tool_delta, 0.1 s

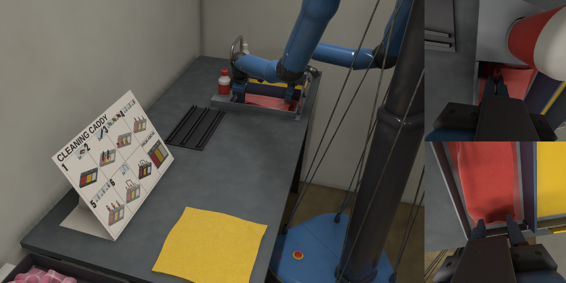R 339 817 1579, -12 99 4, 32 0 95, 47. L 131 857 1598, 8 96 25, 31 -27 91, 8. Base. Camera 1708, 0 56 83, 100 0 0

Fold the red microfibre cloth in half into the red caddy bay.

R501504508500496500501 L500500500500500500499 B500500500
